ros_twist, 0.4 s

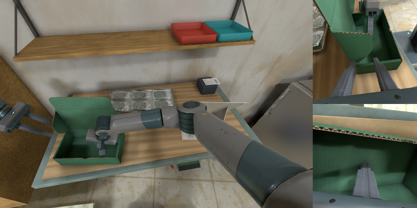R 480 303 848, 11 38 -92, -5 93 38, 0. L 506 501 980, 2 -71 -70, -100 -2 -1, 43. Base. Head 0 46. Camera 134 3 1541, 69 0 -72, 0 -100 0

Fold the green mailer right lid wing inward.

right_twist: {linear: {x: 0.000, y: 0.000, z: 0.000}, angular: {x: 0.00, y: 0.00, z: 0.00}}
right_gripper: {position: 0.000}
left_twist: {linear: {x: -0.112, y: -0.054, z: -0.055}, angular: {x: 0.14, y: 0.00, z: 0.01}}
left_gripper: {position: 0.040}
cmd_vel: {linear: {x: 0.000, y: 0.000}, angular: {z: 0.000}}
head: {pan: 0.00, tilt: 0.00}
